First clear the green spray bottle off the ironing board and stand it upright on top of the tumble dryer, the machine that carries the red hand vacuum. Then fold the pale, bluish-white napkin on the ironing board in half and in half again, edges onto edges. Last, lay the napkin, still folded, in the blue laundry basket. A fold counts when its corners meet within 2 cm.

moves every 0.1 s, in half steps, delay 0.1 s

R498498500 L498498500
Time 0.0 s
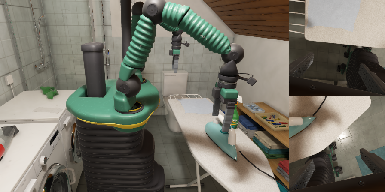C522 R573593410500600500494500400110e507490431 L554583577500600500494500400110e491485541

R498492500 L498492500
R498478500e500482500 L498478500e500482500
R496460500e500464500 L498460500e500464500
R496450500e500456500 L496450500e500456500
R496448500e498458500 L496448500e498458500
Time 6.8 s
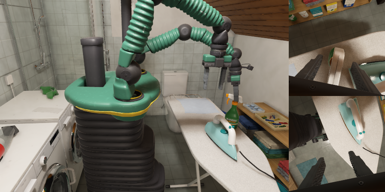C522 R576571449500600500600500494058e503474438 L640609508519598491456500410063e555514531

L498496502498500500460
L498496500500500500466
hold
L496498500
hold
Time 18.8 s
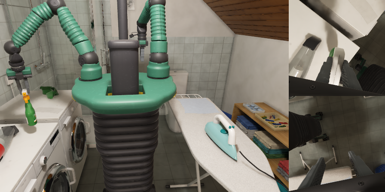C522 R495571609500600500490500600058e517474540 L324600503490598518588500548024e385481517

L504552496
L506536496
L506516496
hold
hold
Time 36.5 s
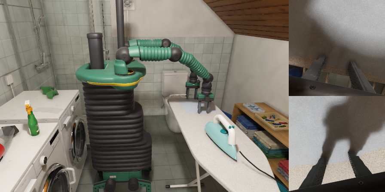C522 R609659557500600500600500504055e546548542 L603659623500600500400500495057e541543630

L498508500
R498508500
hold
hold
R498508498500500500490 L498508500500500500490
R498508498500500500490
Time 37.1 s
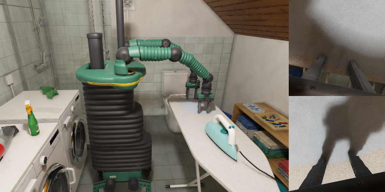C522 R609659557500600500600500504055e546548542 L603659623500600500400500495057e541543630

hold
hold
R498508500500500500490 L498508500500500500490
R498508500500500500490
hold
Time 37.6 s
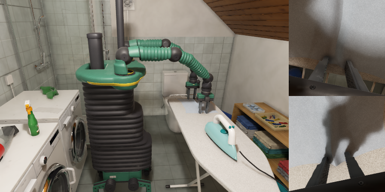C522 R609659557500600500600500504036e546548541 L603659623500600500400500495038e541543630

R500510500
R500510500500500500490 L500508500500500500490
R500508500500500500490
hold
R500508498500500500503 L500510500
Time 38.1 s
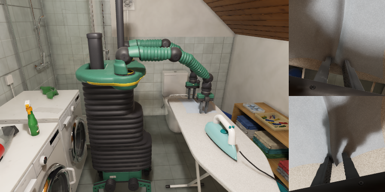C522 R609659557500600500600500504027e546548541 L603659623500600500400500495029e541543630

R500510498500500500490 L500510500500500500490
R498510498498500500490 L500508500
hold
R500508498
R500508498500500500490 L500508500502500500490
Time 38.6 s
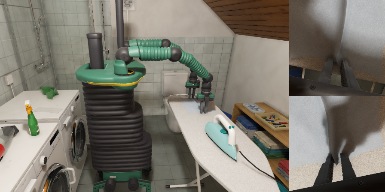C522 R609659557500600500600500504020e546548542 L603659623500600500400500495020e541543630

L500510500
R500510498 L498510500500500500500
L498508500
R500508498500500500495 L498508500500500500495
R500508498500500500495 L498510500500500500495
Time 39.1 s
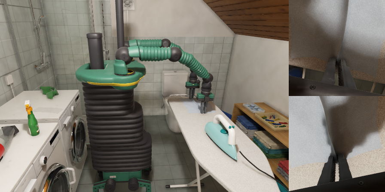C522 R609659557500600500600500504002e546547541 L602659623500600500400500495003e541543630

hold
hold
R502510498 L502508500
hold
L502510500
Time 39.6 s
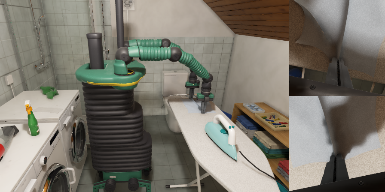C522 R609659557500600500600500504002e546547541 L602659623500600500400500495003e541543630

R502508498
hold
hold
R502510498
L502508500
hold
hold
R502508498 L502510500
hold
hold
R502510498
L502508500
hold
R502508498
L502510500
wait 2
R502510498
L500508500
hold
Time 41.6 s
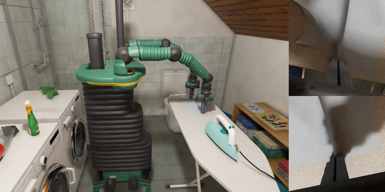C522 R609659557500600500600500504002e546548541 L602659623500600500400500495003e541543630

L500510500
R502508498
hold
hold
hold
hold
R502510498
hold
hold
R502508498
hold
hold
hold
hold
R502510498
hold
hold
R502508498
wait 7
R500492498 L500490500
R500470498 L500470500
